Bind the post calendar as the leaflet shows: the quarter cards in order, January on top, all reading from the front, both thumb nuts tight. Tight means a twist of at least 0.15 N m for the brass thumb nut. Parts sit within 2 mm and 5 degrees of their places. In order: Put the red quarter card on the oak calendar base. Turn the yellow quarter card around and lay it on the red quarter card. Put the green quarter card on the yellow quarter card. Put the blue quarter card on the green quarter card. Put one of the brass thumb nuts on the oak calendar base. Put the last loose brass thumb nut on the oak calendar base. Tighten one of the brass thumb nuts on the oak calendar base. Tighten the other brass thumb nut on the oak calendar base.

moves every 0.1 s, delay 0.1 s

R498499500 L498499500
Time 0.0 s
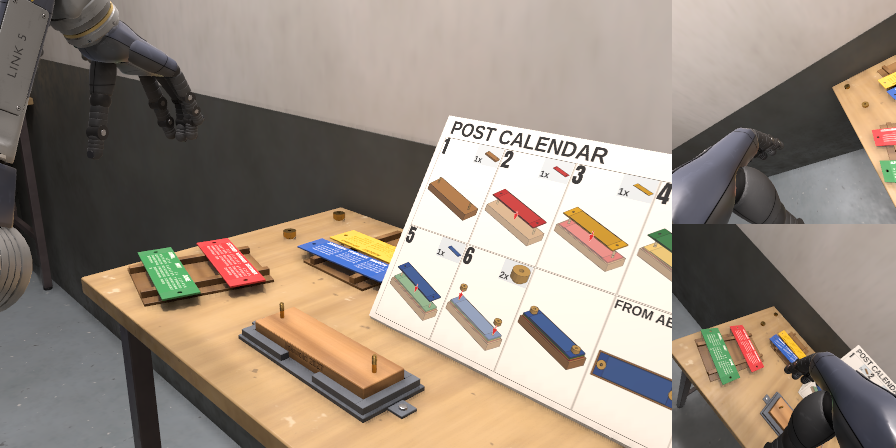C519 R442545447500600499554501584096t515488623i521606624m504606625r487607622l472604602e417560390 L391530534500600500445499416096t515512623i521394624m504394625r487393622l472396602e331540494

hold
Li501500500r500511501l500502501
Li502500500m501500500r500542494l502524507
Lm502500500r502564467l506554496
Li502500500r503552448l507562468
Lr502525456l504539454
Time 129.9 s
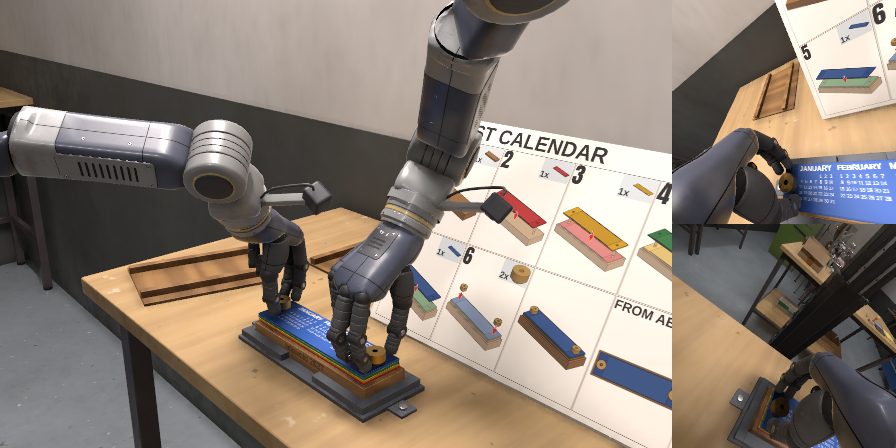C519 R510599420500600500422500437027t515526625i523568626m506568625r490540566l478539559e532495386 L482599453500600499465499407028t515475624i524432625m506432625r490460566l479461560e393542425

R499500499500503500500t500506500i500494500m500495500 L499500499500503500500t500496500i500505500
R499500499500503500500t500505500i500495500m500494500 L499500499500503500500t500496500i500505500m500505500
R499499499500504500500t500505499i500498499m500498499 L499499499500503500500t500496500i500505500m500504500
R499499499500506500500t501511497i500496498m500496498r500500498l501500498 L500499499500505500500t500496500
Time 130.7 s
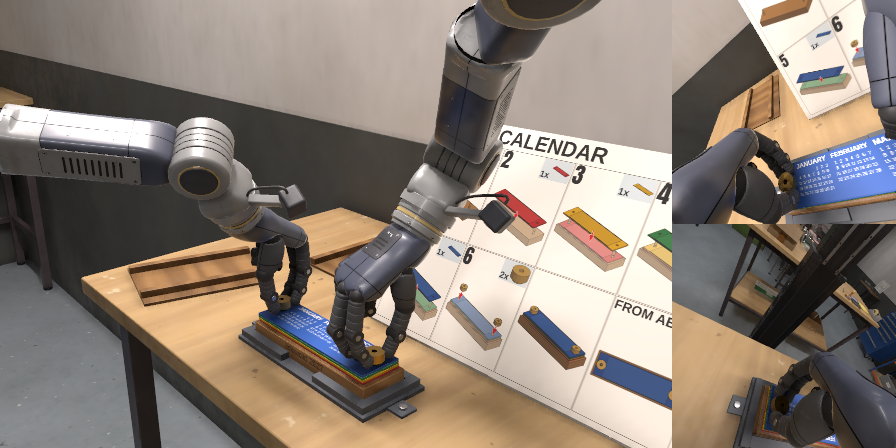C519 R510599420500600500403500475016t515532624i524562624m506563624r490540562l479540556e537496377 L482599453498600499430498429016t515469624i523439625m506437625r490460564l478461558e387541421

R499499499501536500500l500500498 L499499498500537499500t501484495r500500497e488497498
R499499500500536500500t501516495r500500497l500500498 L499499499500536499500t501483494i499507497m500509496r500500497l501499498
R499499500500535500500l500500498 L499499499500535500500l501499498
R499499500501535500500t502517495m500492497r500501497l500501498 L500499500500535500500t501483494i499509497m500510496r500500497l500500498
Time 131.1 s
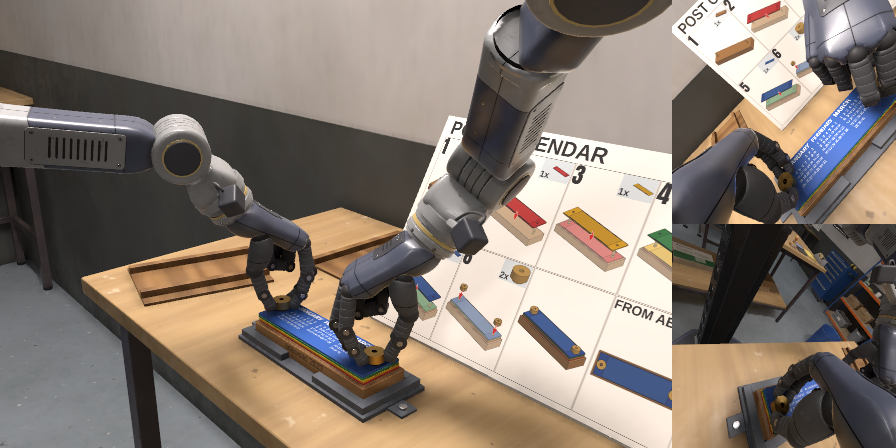C519 R510599420500600500402500522015t514532624i524561625m506563624r490540560l479540554e542496362 L482599453498600500405498469015t515469624i524439624m506437625r490460561l479460555e384540421

R499499500501536500500l500501498 L500499499500537499500i499508498l500500498
R499499500500537500500t503518494i498492498r500501498l500501498 L500499498500538499500
R499500500500538500500r500501498 L500499498499539500500t501482494r500499497l500499498
R498500500500543500500l500501499 L499499498499544500500
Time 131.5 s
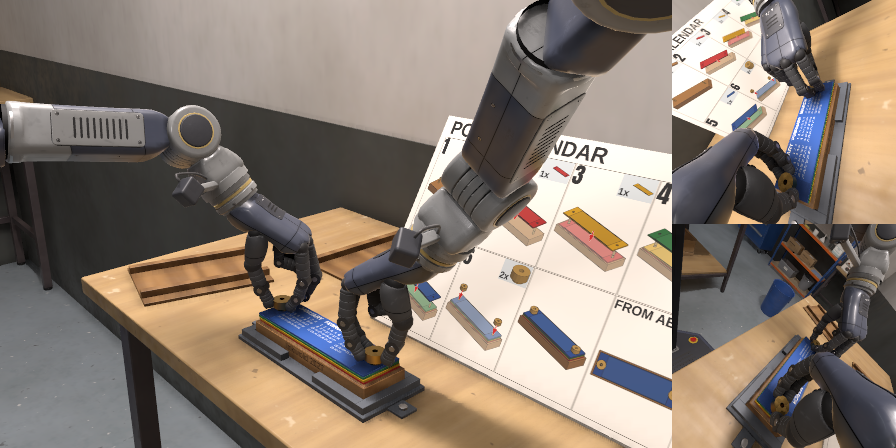C519 R510599420500600500429500571015t514532624i524561625m506563624r490541557l478541551e544494351 L482599453499600500403499524015t515469624i524440625m506438625r490460559l479460553e392542423

R498500501501547500500r500501499 L499499498500548500500
R499500501501540500500e504485515 L499499498499541500500r499499499l500499499
R500500500500527499500e501495510 L499499498499528500500
R500500500500519498500 L499499498500520500500
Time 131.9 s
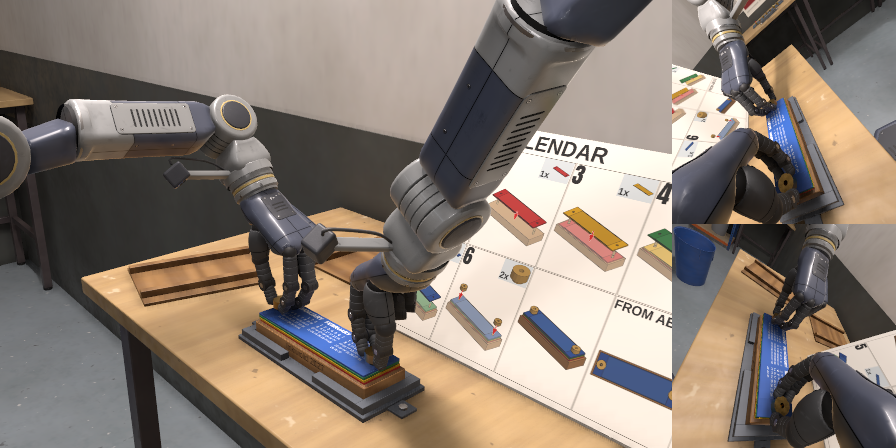C519 R510599420500600500483500599015t514531624i523561625m506562624r490542556l478542551e545489353 L481599453500600500434500576015t516470624i524441625m506439625r490458556l478458552e407544427

R500500499500517499500e498507497 L499499498500518500500t500480494m500507497r500498499l500500499
R500500499500517499500 L499499498500518501500
R500500499500517499500 L499499498500518501500
R500500500500524500500e492523484 L499500498500526501500
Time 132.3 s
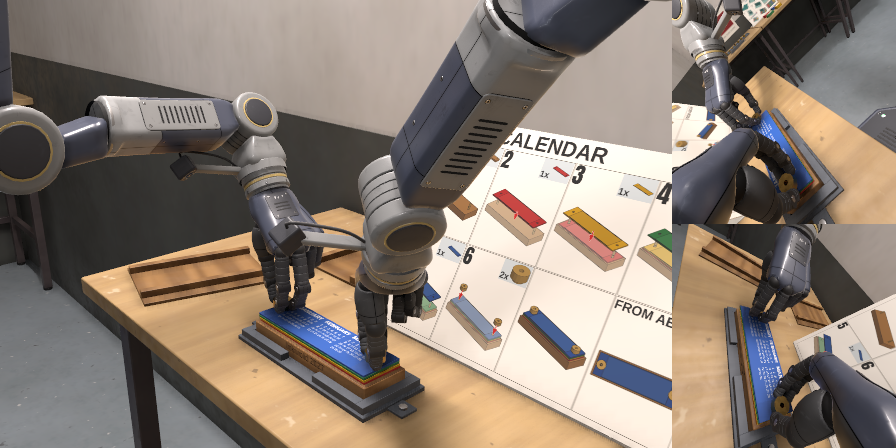C519 R510599420501600500510500599015t515531624i523561625m506562624r490542556l478542551e544492352 L481599453501600500458500591015t516470624i524441625m506439625r490457556l478458551e415543430

R501500501500540500500e481545470 L499500498500541501500t499481494i499505498
R501500501500551500500 L500499498500552501500
R502500501500555499500e463557491 L500499498501555501500t498482494i499504499m500506498
R503500501500556499500 L499500498501556501500t498482494m500505498
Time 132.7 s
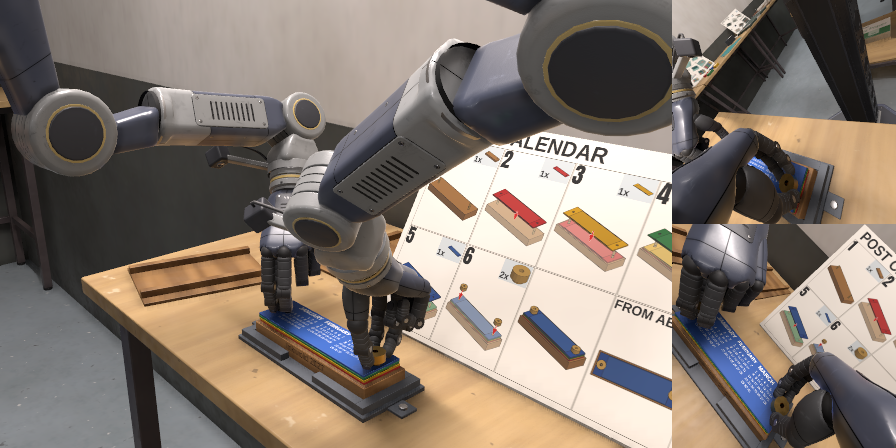C519 R511599420500600500576500565015t515531624i523560625m506562624r490542556l478542551e533513343 L481599454501600501532499595015t516471624i524441625m506440625r490457556l478458551e429539438

R503500501500556499500e452552510 L499500498500557501500
R503500499500545499500t504520493m500494498r499501500 L499500498500546501500t497483494m500504498
R502500498500523499500 L499500498501524501500t497484495
R502500498500507499500 L499499498501507501500
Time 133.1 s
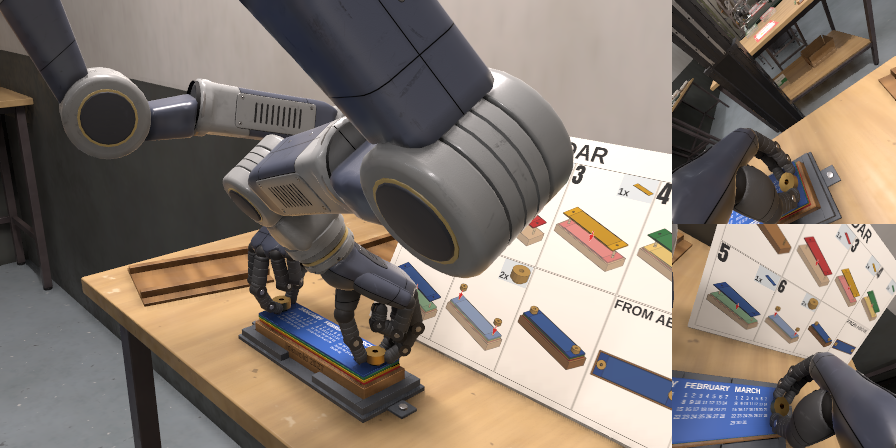C519 R511599420499600499598501518015t515531624i523560625m506562624r490543556l478542551e517529346 L481599454501600500576499565015t516470624i524440625m506439625r490457556l478458551e436536441

Lt497483495i498506498m500506498
hold
Rt501511497i499496499m500497499 Lt498490498i499504499m500504499
R502500499500498499500t500501500i500499500m500499500 L499500497501499501500t500499500i501500500m500501500
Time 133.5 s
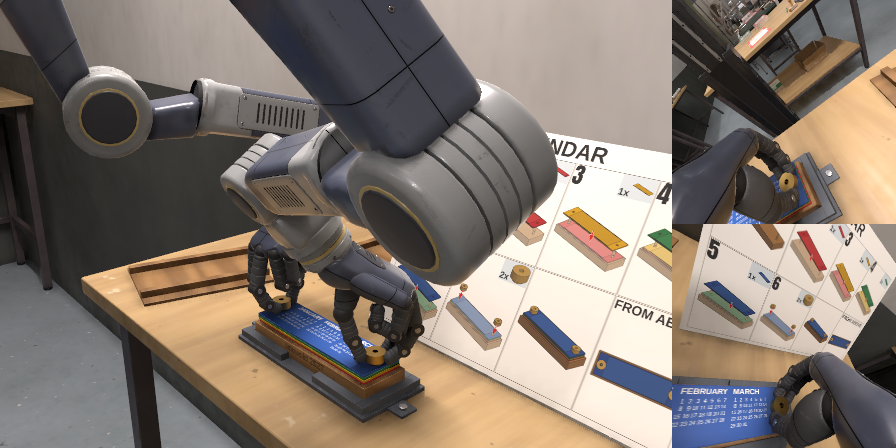C519 R511599420500600499598501518015t516531624i523561625m506562624r489543556l478542551e516530346 L481599454501600500576499565016t516470624i523440625m506439625r490457556l478458551e436536441

R502500500501492499500t500499500i500501500m500501500 L499500497501492501500t500501500i501499500m500499500
R502500500501481499500t500498500i500503500m500503500 L499500498500481501500t500502500i500497500m500497500
R501499500501468500500t500498500i500504500m500505500e532472492 L498500499501468501500t499503499i500496500m500495500
R500500500500454500500t499496499i500507500m500506500r500499502l500499501 L498501499501455500500t499504499i500492500m500493500r500501502l500501501
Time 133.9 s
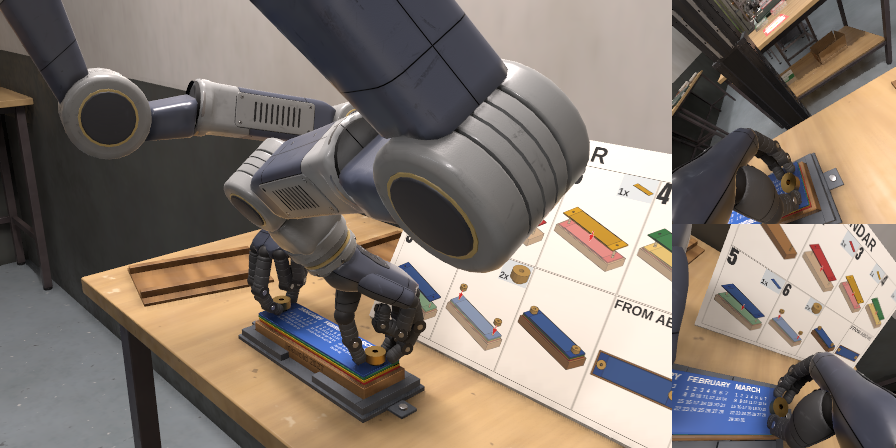C519 R511599420501600500590500544022t517526625i524563625m506564625r489543556l478542551e524523344 L481599453500600500555500584022t516474625i524437625m506436625r490457556l478458551e434537440

R499500499500446500500t498496499i500506500l501498503e545447496 L497501499500447500500t499504499i500494500r500502504l500501504
R497499499500443500500m500503500r500498506l501498506 L497500500500444500500t499503500r500503505l500501503
R497499499500443500500t499499500r500499504l500499504e533444512 L497500501501444500500t499501500r500502506l501501505
R497499500500443501500m500501501l500500502 L498500500501444500500t500499500m500499500r500500504
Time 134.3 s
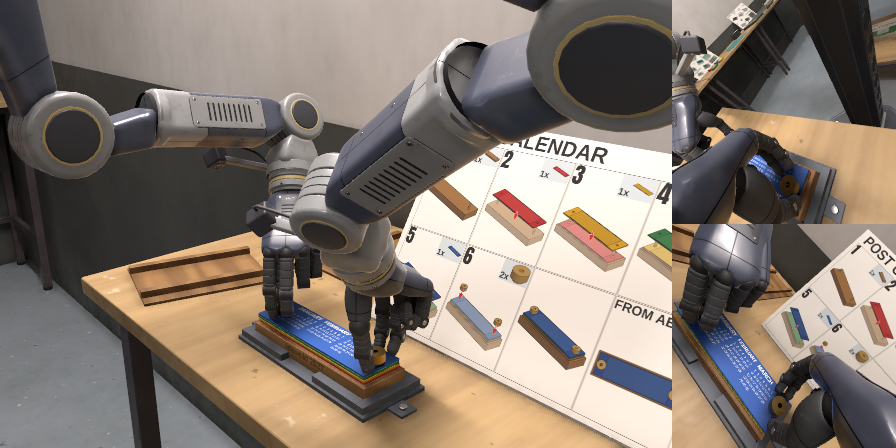C519 R511599420502600500529499596031t515523624i524569625m506569625r490541561l478540556e541501345 L481599453499600500476499597032t515478624i524431625m506431625r490460561l478460554e420542433

R497499500500443501500t500501501r500500502l500500502 L499500500500444499500r500500504l500500503
R498499499500443501500 L499500500500444499500t500499500l500500502
R498499498500444500500r500500502 L498500500501446500500r500500502
R498499498499449500500r500500502l501500502 L499500500501451500500r500500502l501500501
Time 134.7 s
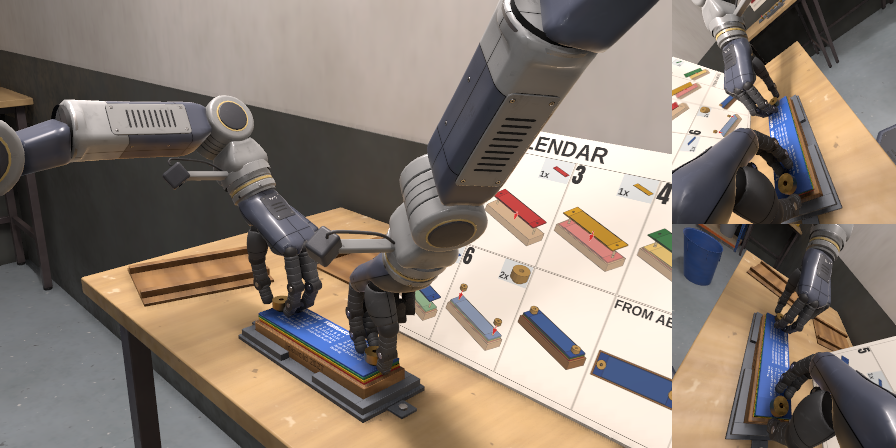C519 R510599421501600501448500586031t515524625i524569625m506570626r490541563l478540558e545488355 L481599453498600500411499546031t515477624i524431625m506430625r490460565l478460558e398543424

R499499499499454500500r500500502e497499524 L500500499501455499500r500500501l501500501
R499499499500458501500e494510518 L500500499501459499500
R499499499500462501500r500499501l500499501e493516513 L500500498501463499500l500501501
R500499499499465500500e492516514 L500499498501465500500
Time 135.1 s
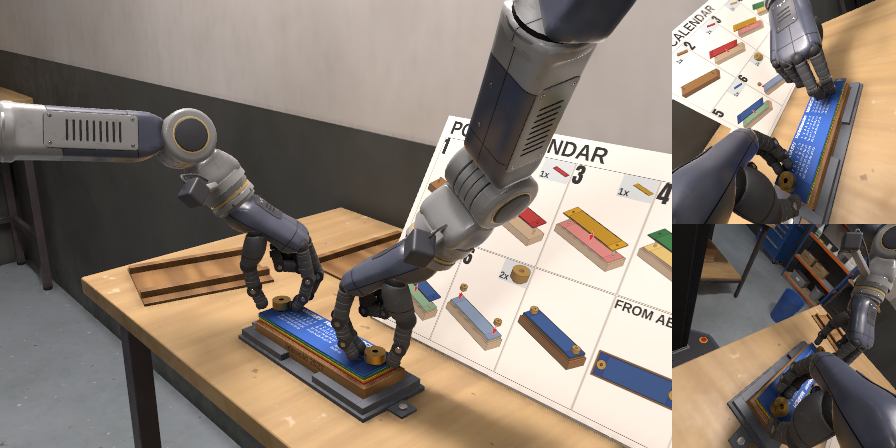C519 R510599421500600501407499537031t515524625i524569625m506570626r490541565l479539559e543491363 L481599453499600500401499485031t515477624i524431625m506430625r490460566l479460559e384540422

R500500498499466499500 L500499498500465500500
R499500499500465500500 L501499499500465499500
R498499500500465500500e487510527 L500501500500465500500
R499499500499463500500 L499500501500463500500
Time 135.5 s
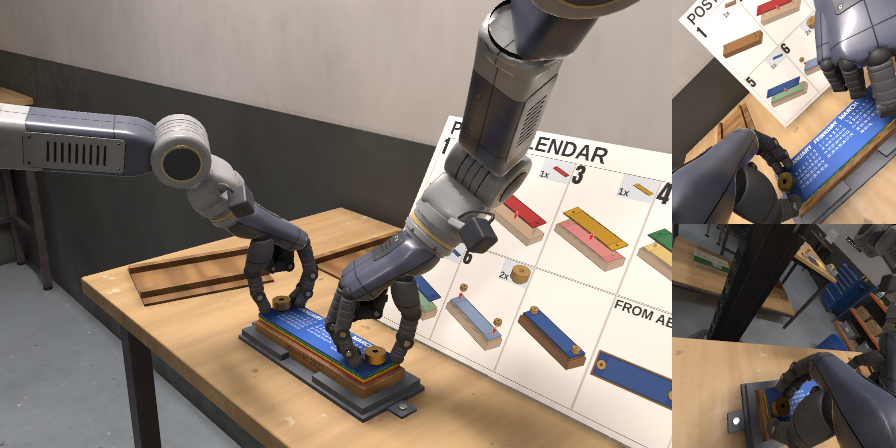C519 R510599420500600501401500485031t515524625i524569625m506570626r490540566l478539560e539495373 L482599453499600499422498437031t515477624i524431625m506430625r490460566l478461559e384540421

R500500499499460499500 L500498501501459500500
R499499500500460499500 L500499501501459500500
R499499500500475500500 L500499501501474500500
R499499499500491500500 L499499500500490500500
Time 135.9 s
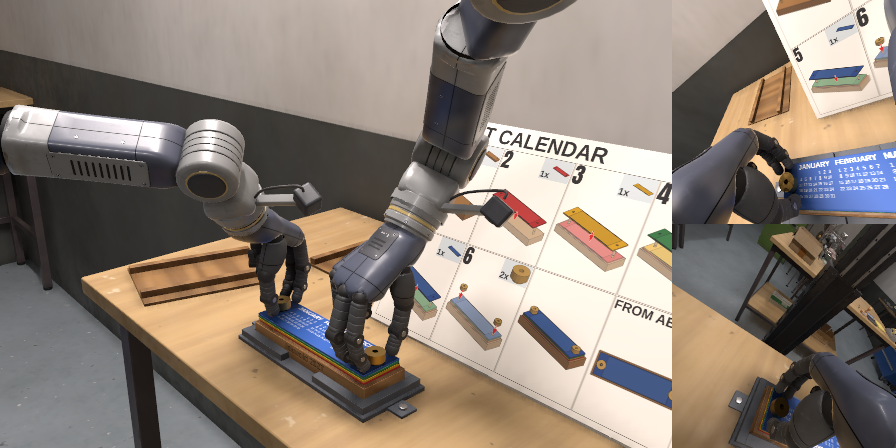C519 R510599420500600500422500437031t515524625i524569625m506570626r490540566l478539560e532495386 L482599454500600500464500407031t515477624i524431625m506430625r490460566l478461559e393542425

hold
hold
hold
hold
